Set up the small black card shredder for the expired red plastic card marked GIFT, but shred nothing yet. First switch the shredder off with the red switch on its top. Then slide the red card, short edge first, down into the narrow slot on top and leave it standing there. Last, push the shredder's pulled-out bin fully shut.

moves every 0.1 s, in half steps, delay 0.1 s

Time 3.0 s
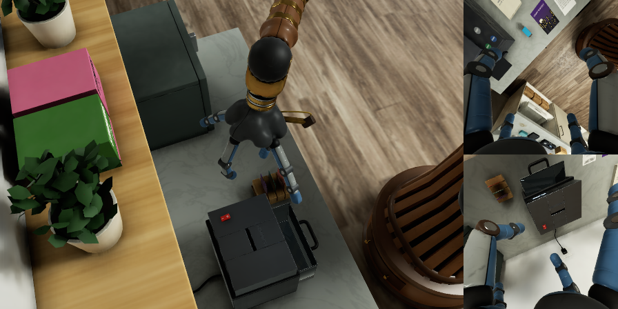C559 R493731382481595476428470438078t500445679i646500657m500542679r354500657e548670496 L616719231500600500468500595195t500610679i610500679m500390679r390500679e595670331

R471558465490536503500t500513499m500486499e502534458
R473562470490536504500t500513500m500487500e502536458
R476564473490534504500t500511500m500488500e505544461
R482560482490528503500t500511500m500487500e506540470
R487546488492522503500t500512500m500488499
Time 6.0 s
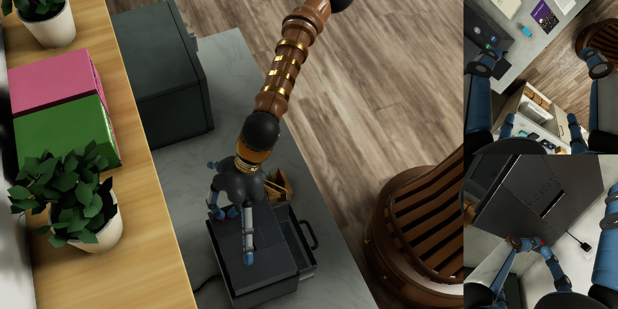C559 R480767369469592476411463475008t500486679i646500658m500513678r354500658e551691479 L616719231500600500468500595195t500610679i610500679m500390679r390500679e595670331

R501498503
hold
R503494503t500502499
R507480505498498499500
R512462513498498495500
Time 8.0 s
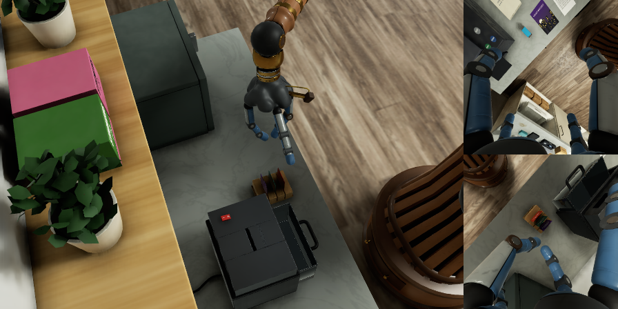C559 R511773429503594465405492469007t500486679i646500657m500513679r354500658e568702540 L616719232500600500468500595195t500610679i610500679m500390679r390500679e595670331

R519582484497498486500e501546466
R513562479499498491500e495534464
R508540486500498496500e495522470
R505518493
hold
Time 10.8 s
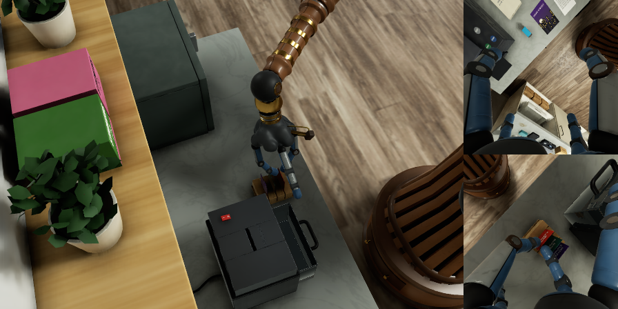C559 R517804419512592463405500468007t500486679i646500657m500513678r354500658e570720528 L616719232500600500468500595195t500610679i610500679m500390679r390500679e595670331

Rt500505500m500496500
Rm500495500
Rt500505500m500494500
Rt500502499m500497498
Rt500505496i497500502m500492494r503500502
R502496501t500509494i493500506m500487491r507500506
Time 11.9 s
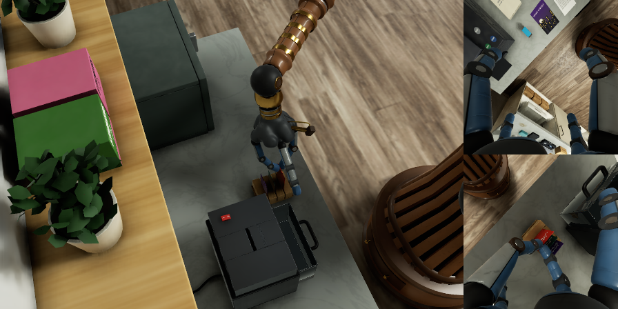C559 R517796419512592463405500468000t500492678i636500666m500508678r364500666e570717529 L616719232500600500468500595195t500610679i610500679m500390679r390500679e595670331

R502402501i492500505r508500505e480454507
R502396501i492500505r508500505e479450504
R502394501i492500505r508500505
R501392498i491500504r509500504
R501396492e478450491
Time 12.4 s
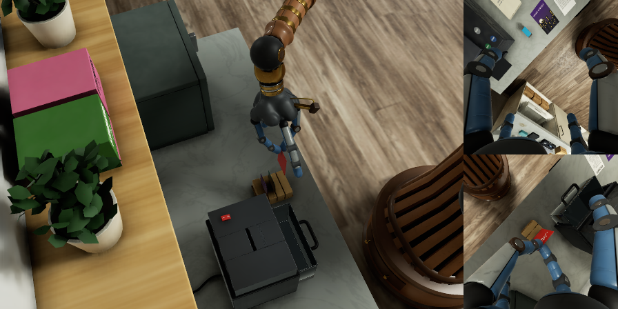C559 R517770419512592463405499468000t500492678i624500673m500508678r376500673e565704534 L616719232500600500468500595195t500610679i610500679m500390679r390500679e595670331

R494402474i494500502r506500502e469448470
R484412455e464452451
R476432432e459456427
R470452414
R467472407
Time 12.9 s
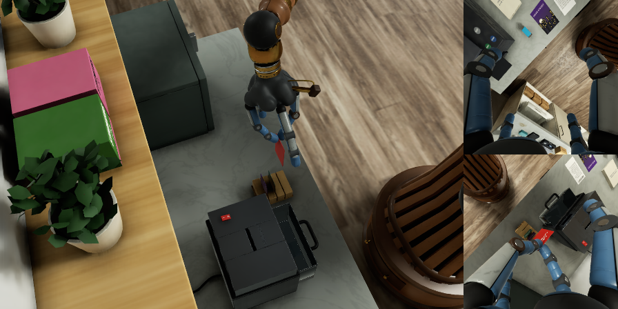C559 R513746410512592463405500468000t500492678i616500676m500508678r384500676e558691526 L616719232500600500468500595195t500610679i610500679m500390679r390500679e595670331

R466484404
R466492404499500502500e476482391
R466496404e481482387
R466498404e487484383
R466500404e494486377
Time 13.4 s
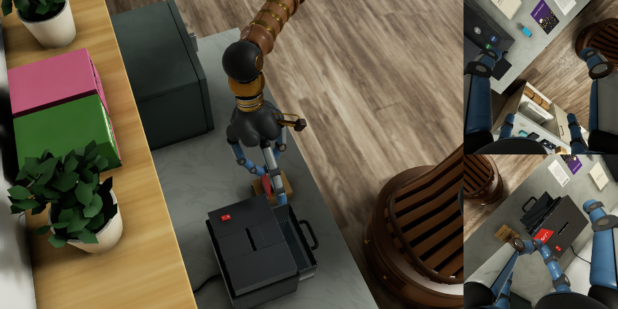C559 R503741383514592463406501467000t500492678i615500676m500508678r385500676e550684498 L616719231500600500468500595195t500610679i610500679m500390679r390500679e595670331

R465506410e502490378
R470516419e508492380
R480528444
R488530471498500504500
R494520493
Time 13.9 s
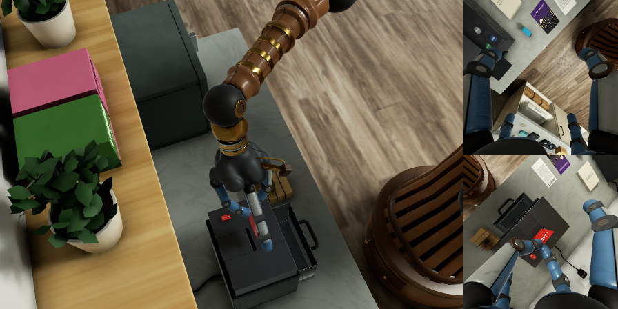C559 R495745360514592464406501467000t500492678i615500676m500508678r385500676e550681469 L616720231500600500468500595195t500610679i610500679m500390679r390500679e595670331

hold
hold
hold
hold
hold
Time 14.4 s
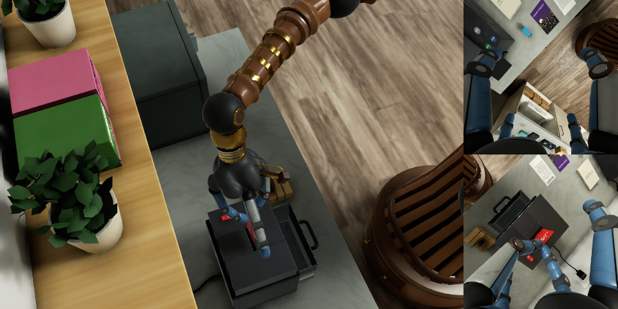C559 R494747359513592463406500467000t500492678i615500676m500508678r385500676e551683467 L616719232500600500468500595195t500610679i610500679m500390679r390500679e595670331

hold
R501498507
hold
hold
hold
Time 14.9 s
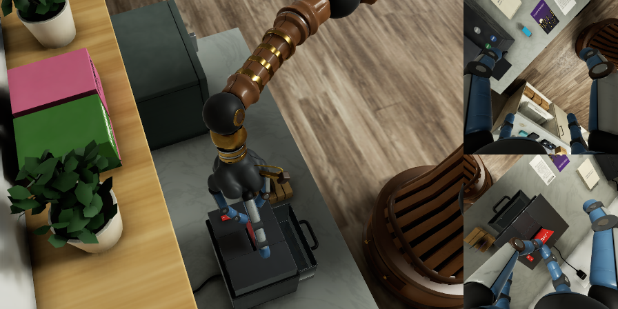C559 R494747358513592463406500467000t500492678i615500676m500508678r385500676e551683467 L617720231500600500468500595195t500610679i610500679m500390679r390500679e595670331

hold
R503506503498502499500
R503514503496504498500
R502520505496502498500
R502520505
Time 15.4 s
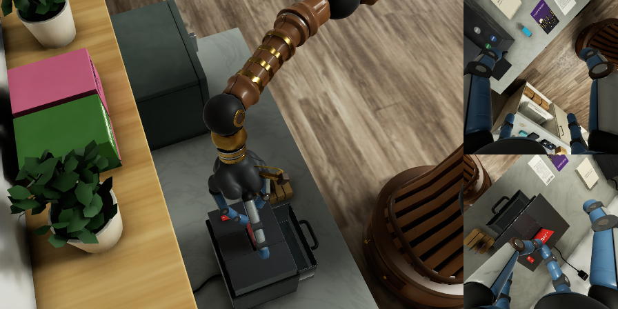C559 R494750358513591461405500469000t500492678i615500676m500508678r385500676e551684468 L617719231500600500468500595195t500610679i610500679m500390679r390500679e595670331

R503526503
R503530503
R503534503
R503538503
R503536503
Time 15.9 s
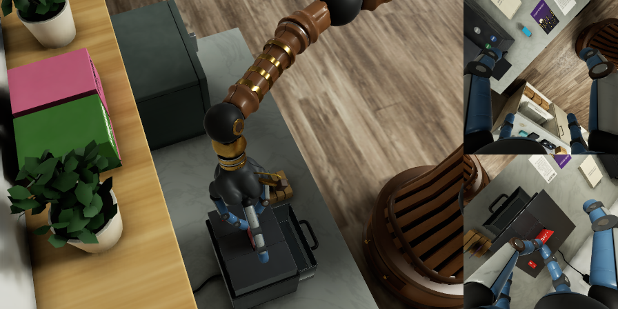C559 R494758359513591461405500468000t500492678i615500676m500508678r385500676e552689467 L617719231500600500468500595195t500610679i610500679m500390679r390500679e595670331

R503528503e506506481
R503514503e506502485
Re504500484
hold
hold
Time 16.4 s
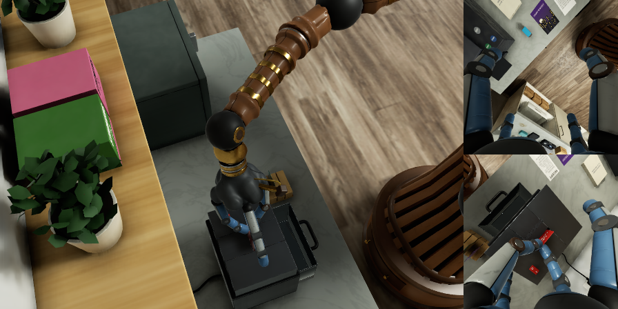C559 R494764359513591461405500468000t500492678i615500676m500508678r385500676e553692466 L616719231500600500468500595195t500610679i610500679m500390679r390500679e595670331

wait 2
Rt500504498m500493496
Rt500500499m500499500
Rt500499500m500501500
Rt500499500m500502500
Rt500498500m500502500
Rt500497500i502500499m500503500r498500499
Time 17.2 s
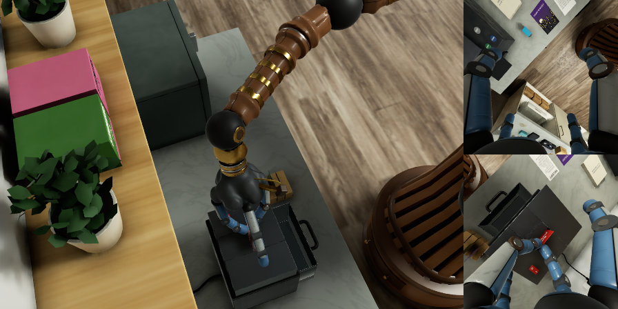C559 R494764359513591461405500468000t500490678i615500676m500510678r385500676e553691466 L616719231500600500468500595195t500610679i610500679m500390679r390500679e595670331

Rt500497500i504500498m500504500r496500498
Rt500497500i516500492r484500492
Rt500498501i518500490r482500490
Rt500498501i521500487m500502501r479500487
R503488503i516500489r484500489
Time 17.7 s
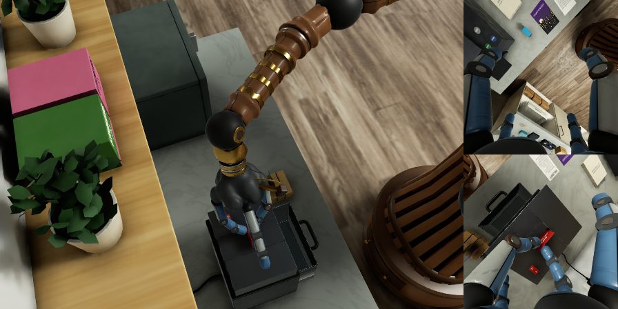C559 R494764359513591461405500468008t500486678i631500668m500514678r369500668e553691466 L616719231500600500468500595195t500610679i610500679m500390679r390500679e595670331

R505468504i511500492r489500492
R517458507500500504500i506500495r494500495
R540464512501502509500
R560476516503502514500
R572490519504502517500e495498561
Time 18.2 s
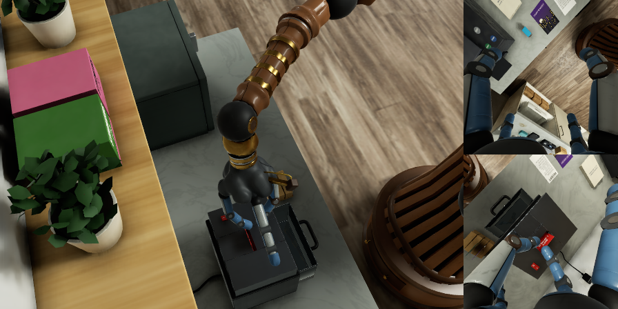C559 R499756360508592462405496469010t500485679i645500658m500515679r355500658e551690473 L616720231500600500468500595195t500610679i610500679m500390679r390500679e595670331

R581500518503504519500e496498557
R589506519503504519500e500500554
R599506521502502520500e500498548
R605512523505504524500e501500535
R609524523506504528500e501504518
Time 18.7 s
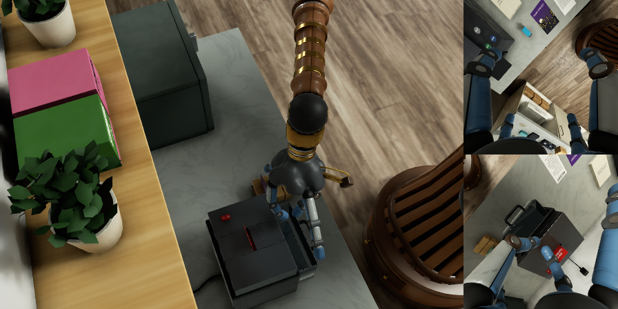C559 R519757364490593465406480472010t500485679i646500658m500515679r354500658e550688491 L617719231500600500468500595195t500610679i610500679m500390679r390500679e595670331

R604542521505504530500e503514503
R590562522507506531500e505528487
R577580518508506529500e508540471
R559592513506504528500e513554462
R545602512506504528500e517564457
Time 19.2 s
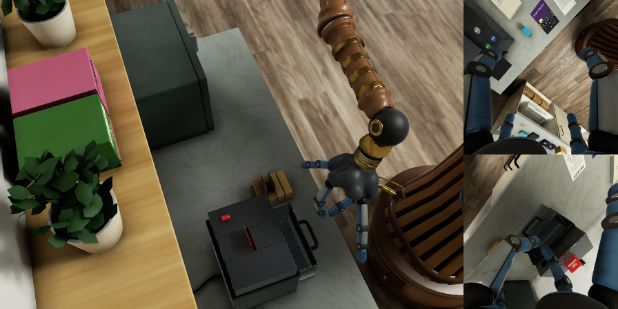C559 R545773370460587471415453475010t500485679i646500658m500515679r354500658e551694492 L617719231500600500468500595195t500610679i610500679m500390679r390500679e595670331

R534606512506506528500e522566453
R526604511506506528500e525566450
R513598505505504526500e526560452
R494582500503502519500e523546460
R465554490503502510500e513522473
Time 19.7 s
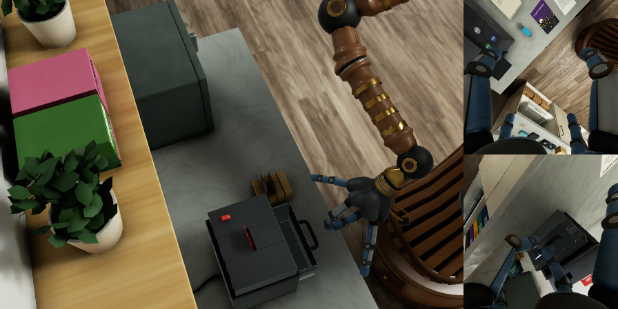C559 R551800371439576477428435476010t500485679i646500658m500515679r354500658e557711480 L617719231500600500468500595195t500610679i610500679m500390679r390500679e595670331

R446528484e504504484
R438510483e498494488
R440502484e496490490
R444498484m500503501e496488490
R453496487e497492490
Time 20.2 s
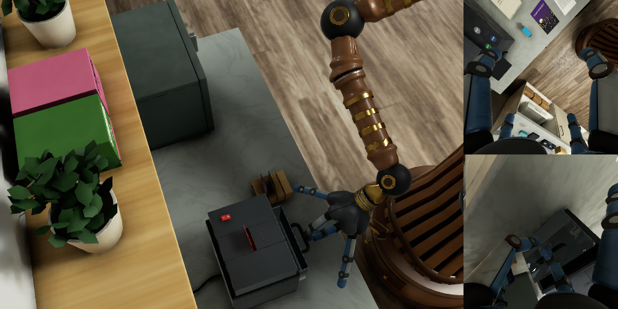C559 R536806366437574479430433476008t500485679i646500658m500513678r354500658e559712475 L617719231500600500468500595195t500610679i610500679m500390679r390500679e595670331

R465496490e499494493
R478498495m499505502e500498494
Re502502496
R499498502
Rm499505502
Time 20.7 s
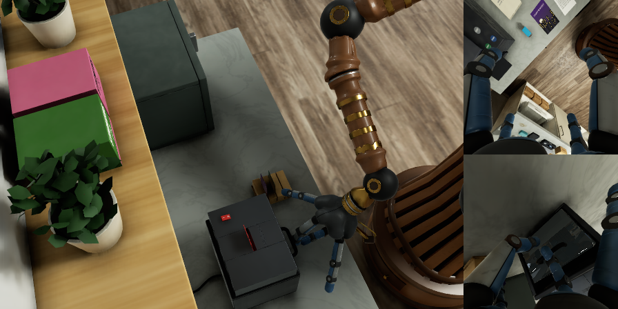C559 R530806364437575479429433476009t500485679i646500658m500513678r354500658e558711474 L617719231500600500468500595195t500610679i610500679m500390679r390500679e595670331

R499498502m500506503
R507496505t500495500m500511503
R524490510t500490500m500518502
R547480517t500485500m500525501e497496507
R567460525t500485500m500518499e494488510
R573440528m500508500e492484514
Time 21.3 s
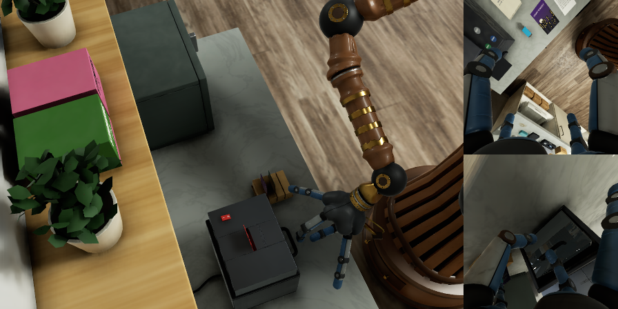C559 R536803366437574478430433476040t500473679i646500658m500532679r354500658e558711475 L616720231500600500468500595195t500610679i610500679m500390679r390500679e595670331

R566422525m500500499e489474511
R550420520m500497500e487470505
R533436514m500498500e490476503
R520458508e494484498
R510480506
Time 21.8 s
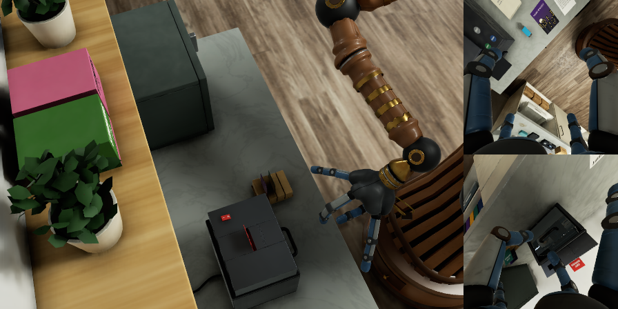C559 R550785371437574478430433476050t500466679i646500658m500535679r354500658e555705479 L617719231500600500468500595195t500610679i610500679m500390679r390500679e595670331

hold
hold
hold
hold
hold
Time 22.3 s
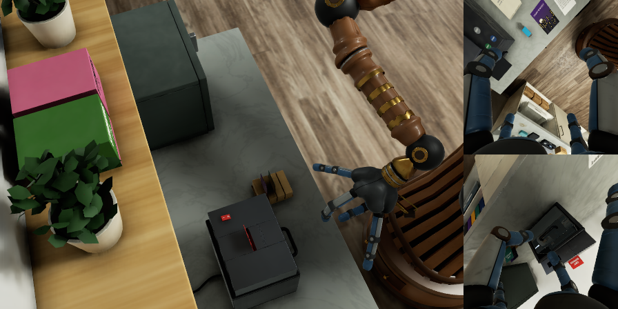C559 R551784372437575478429433476050t500466679i646500658m500535679r354500658e555703479 L616719231500600500468500595195t500610679i610500679m500390679r390500679e595670331

hold
hold
hold
hold
hold
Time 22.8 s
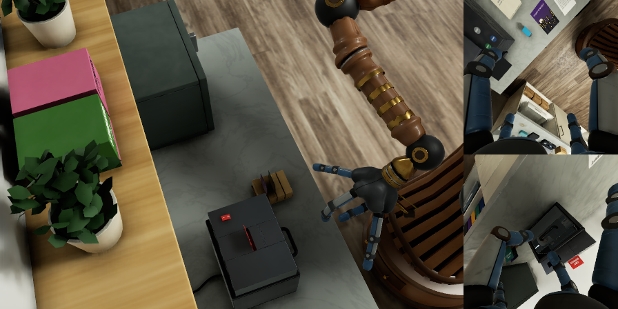C559 R551784372437575478429433476050t500466679i646500658m500535679r354500658e555703479 L617719231500600500468500595195t500610679i610500679m500390679r390500679e595670331

done
